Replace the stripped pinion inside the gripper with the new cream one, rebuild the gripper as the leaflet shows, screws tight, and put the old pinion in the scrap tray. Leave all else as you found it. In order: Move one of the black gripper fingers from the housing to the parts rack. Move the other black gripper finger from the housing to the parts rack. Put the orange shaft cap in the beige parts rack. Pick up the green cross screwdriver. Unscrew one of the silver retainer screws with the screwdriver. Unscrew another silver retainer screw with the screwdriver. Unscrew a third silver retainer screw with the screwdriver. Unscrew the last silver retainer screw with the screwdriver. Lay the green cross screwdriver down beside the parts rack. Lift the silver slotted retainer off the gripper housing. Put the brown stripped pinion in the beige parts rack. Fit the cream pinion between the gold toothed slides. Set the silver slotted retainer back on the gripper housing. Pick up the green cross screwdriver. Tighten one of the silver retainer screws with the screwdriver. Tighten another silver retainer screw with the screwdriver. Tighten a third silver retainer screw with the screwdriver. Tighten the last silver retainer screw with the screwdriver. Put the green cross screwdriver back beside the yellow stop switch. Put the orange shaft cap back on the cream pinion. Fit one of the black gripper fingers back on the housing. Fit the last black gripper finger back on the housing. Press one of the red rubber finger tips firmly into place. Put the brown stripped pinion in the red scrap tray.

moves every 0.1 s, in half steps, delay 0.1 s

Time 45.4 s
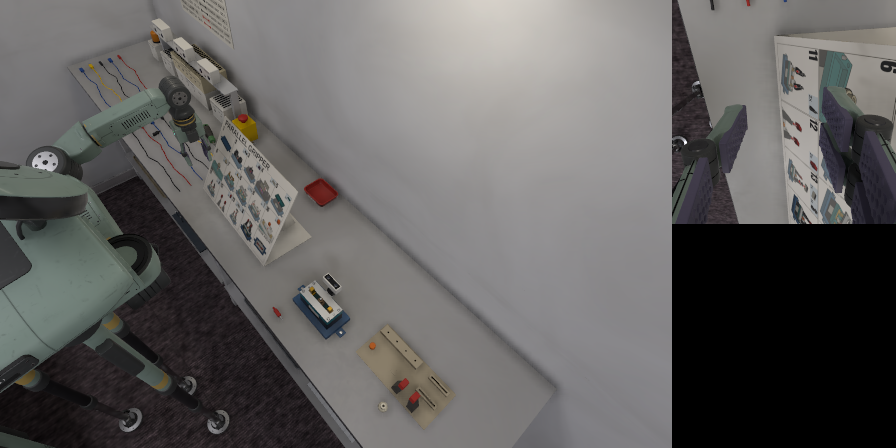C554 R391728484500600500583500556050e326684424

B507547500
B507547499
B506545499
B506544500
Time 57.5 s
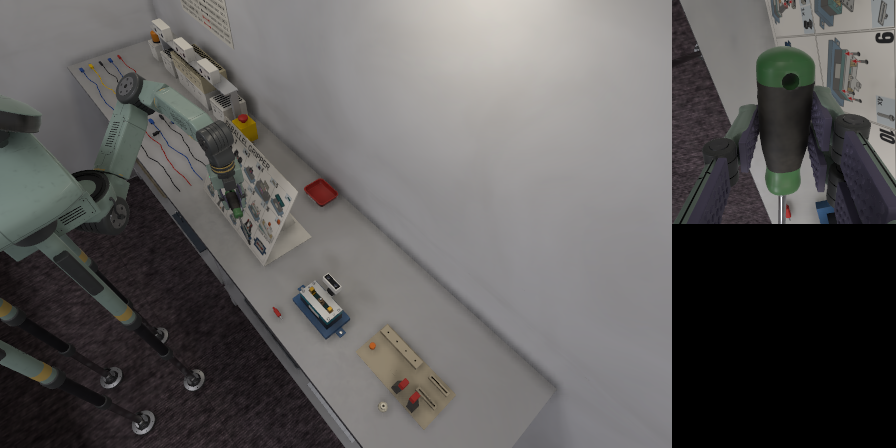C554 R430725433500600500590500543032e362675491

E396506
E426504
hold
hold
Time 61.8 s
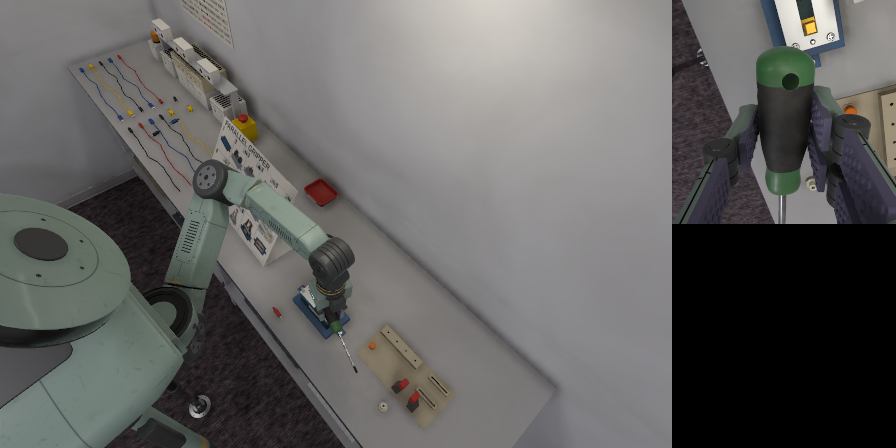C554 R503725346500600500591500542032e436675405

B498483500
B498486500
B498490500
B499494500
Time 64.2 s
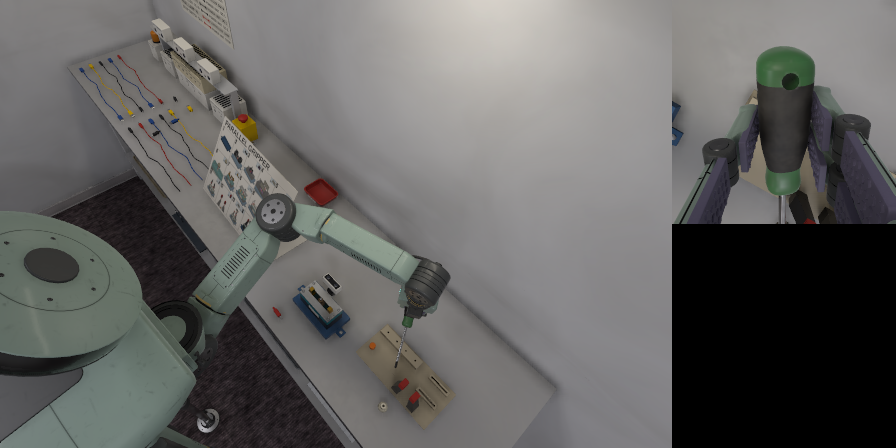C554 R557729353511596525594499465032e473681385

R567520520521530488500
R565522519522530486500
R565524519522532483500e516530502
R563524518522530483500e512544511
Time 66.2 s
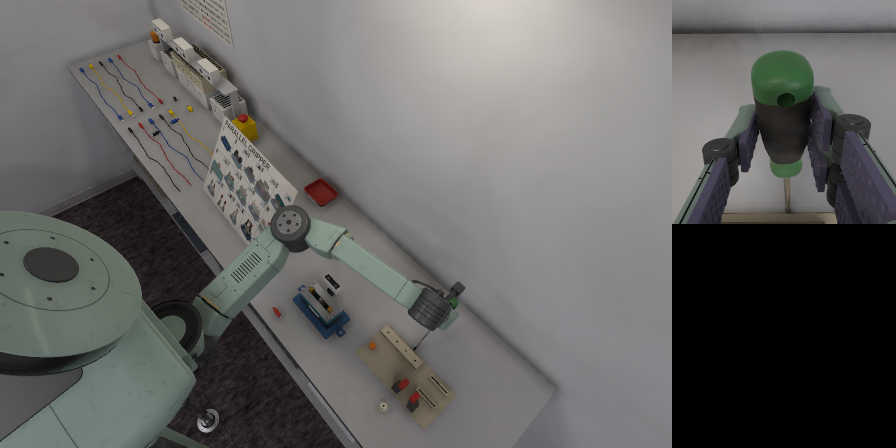C554 R579741354539586533564500423032e480691385

R461474462471500531500
R458480466472500532500
R458486466474500533500e512496486
R458492466475500532500e511498488
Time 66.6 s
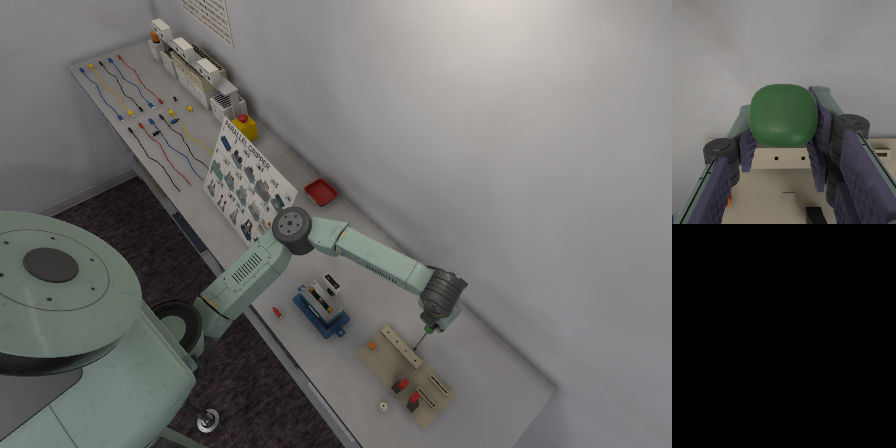C554 R571735347519597515565499424031e482690382

R461494468476500530500
R470498476480500525500
R483500486485500518500
R493500493492500511500
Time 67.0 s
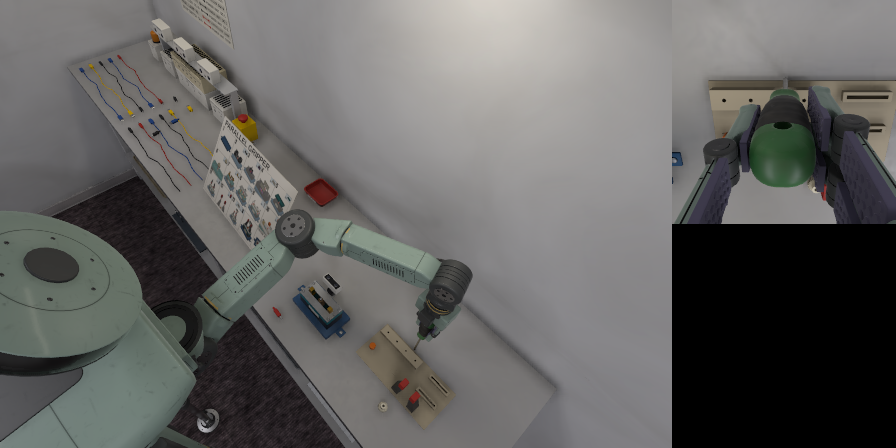C554 R564734341502600501565499424031e483691381

hold
hold
hold
R497476500
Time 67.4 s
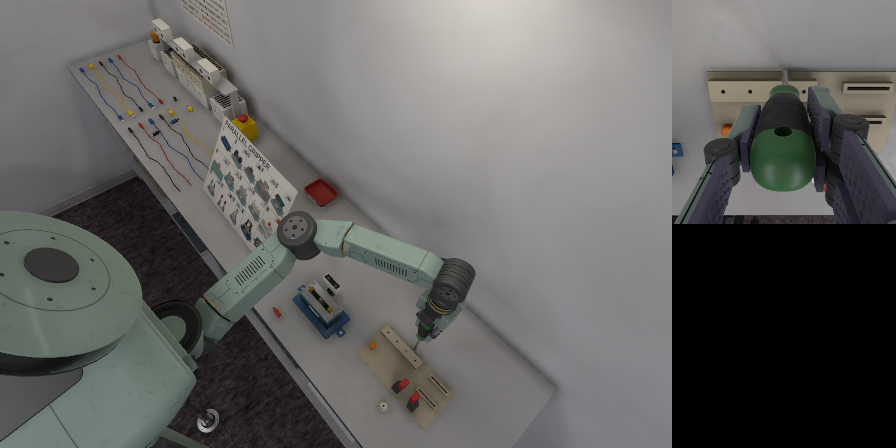C554 R564734340499600499565500424031e485691380

R497448500
R498418499
R500404500
R500410500
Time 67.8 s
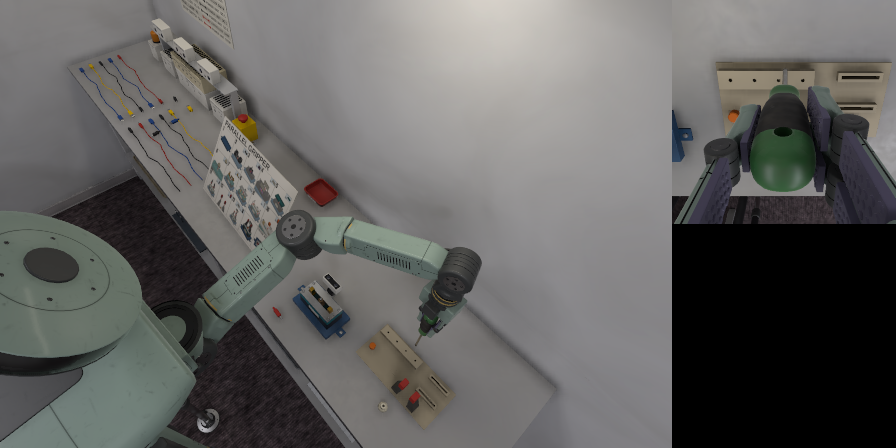C554 R563722340498600498565500424031e485687377

R496426502500502500500
R487450505500506500500
R475468512501510498500
R455484519501518498500
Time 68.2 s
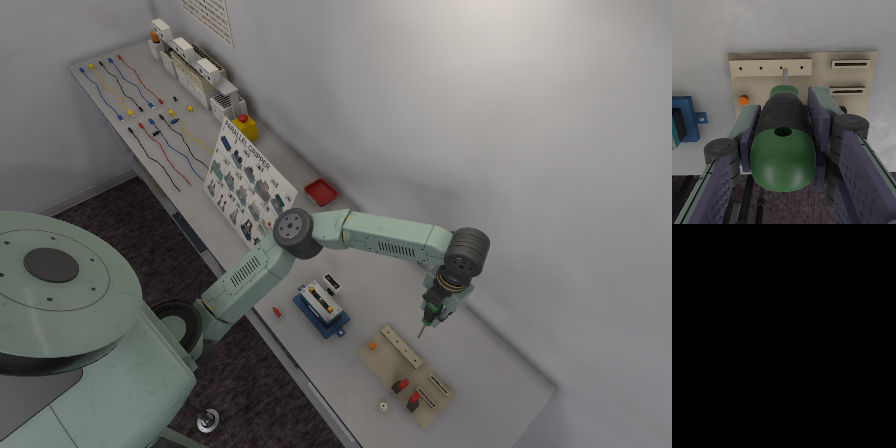C554 R561708341498600498562500422031e485680373

R435494525500526500500
R416500532500532500500
R407500537500536500500
R401500540499538502500
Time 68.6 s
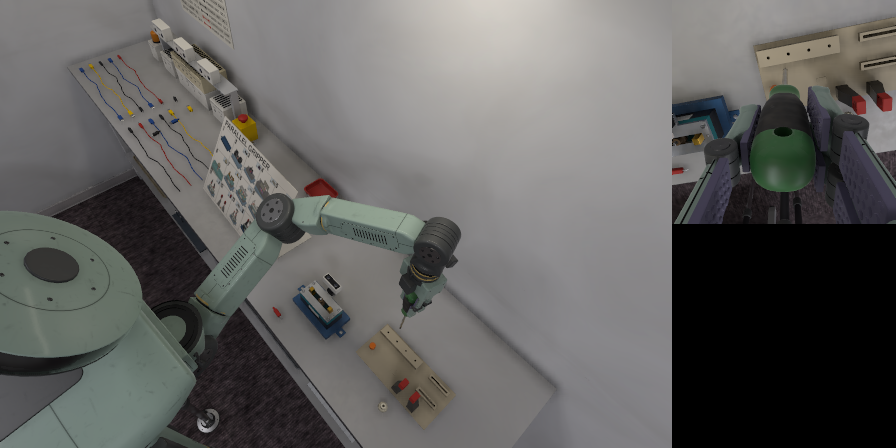C554 R547707347500600499546499411031e474679383

R398500540499540502500
R397500542500540500500e407504552
R401500540500540500500e407500542
R406500536502538501500e409502536
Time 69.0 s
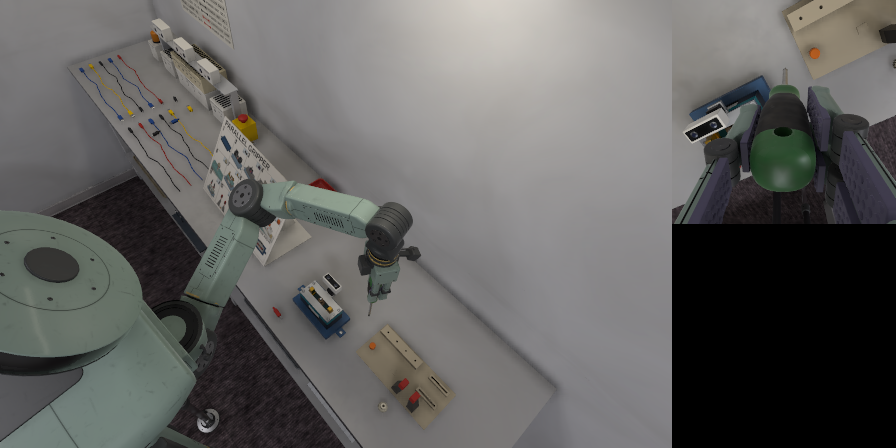C554 R526707355501600500520500402031e456681396

R415502533500534503500e413498526
R439504523499524502500e435498515
R460508516499516502500
R480518508
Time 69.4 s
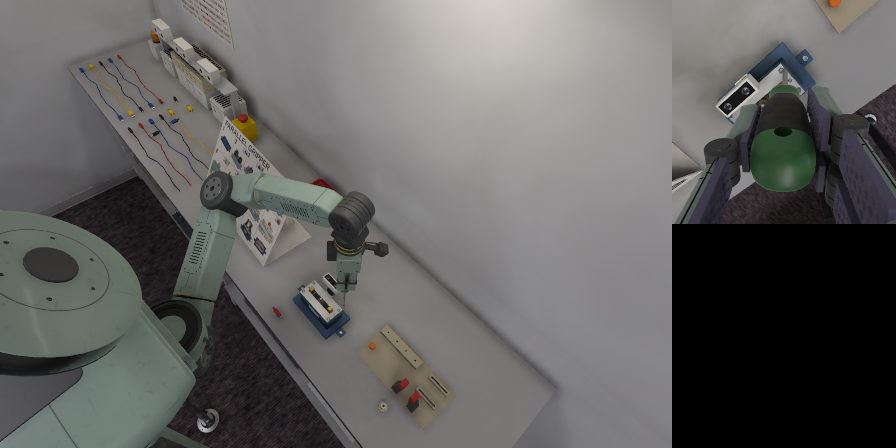C554 R511707361501600500498500400031e439681402

R492524504
R499518502500502500500
hold
R500500500500500500500
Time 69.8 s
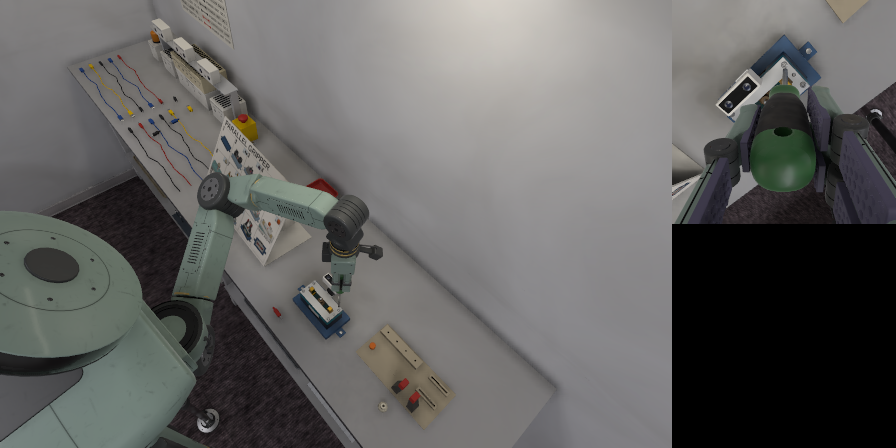C554 R509711362500600500495500400031e436684403

hold
R500500500500506500500e497494498
R500500500500542500500e495490497
R500500500500582500500e495490497
R500498500500602500500e502504501
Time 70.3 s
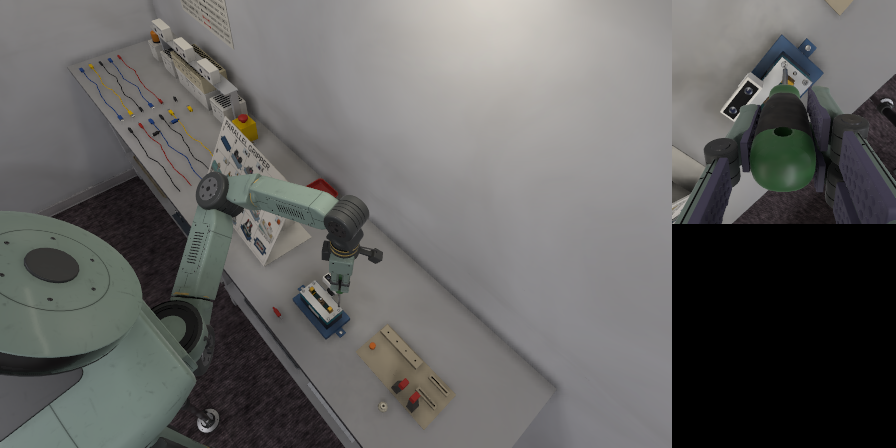C554 R509711362500600500476500403031e435683403

R500498500500606500500e500500500
R501500498500608500500e496494499
R500500500500604500500e500498500
R500500500500604500500e497500500
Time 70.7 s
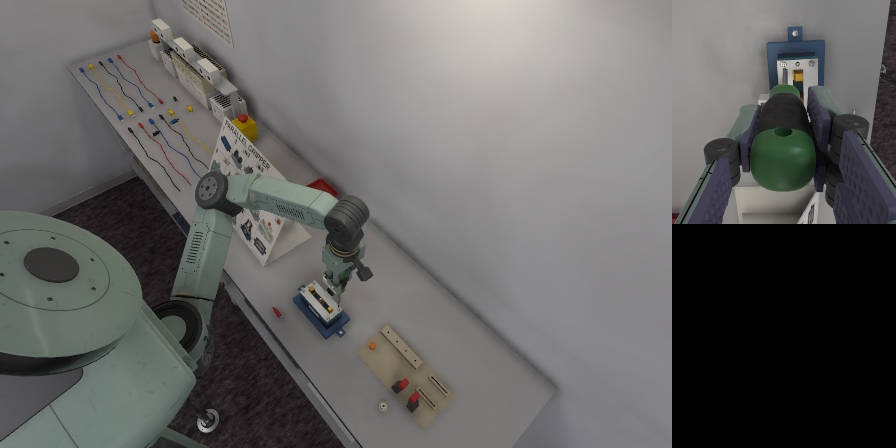C554 R509711362500600500415500447031e435682403

R500500500500606500500e502504501
R500498500500606500500e500500500
R500498500500604500500e500500500
R500500500500608500500e502504501
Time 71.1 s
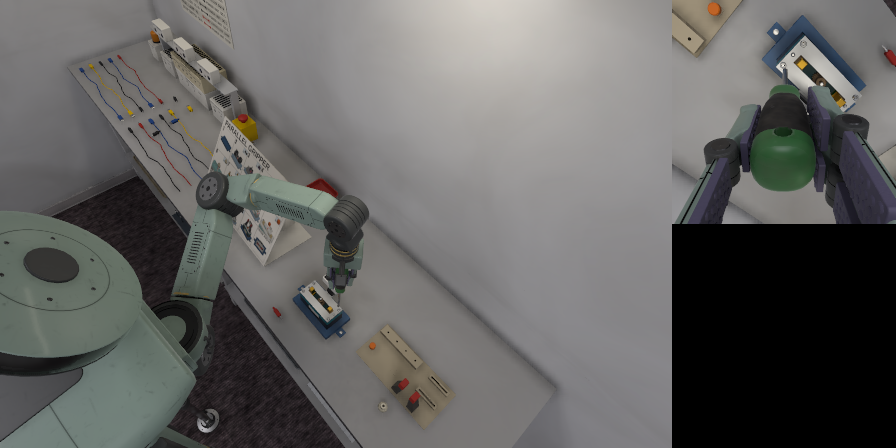C554 R509711362500600500402500519031e435683403

R500500500500608500500e500500500
R500500500500606500500e497492498
R500500500500608500500e500498500
R500500500500608500500e498498499
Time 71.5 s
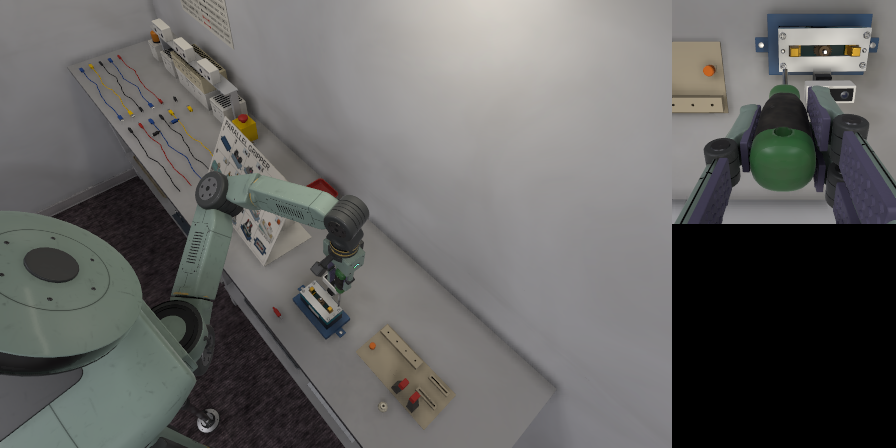C554 R509711362500600500443500582031e435682403

R500500500500606500500e508512503
R500498500500606500500
R501498498500598500500e511516505
R500500500500564500500e497494498
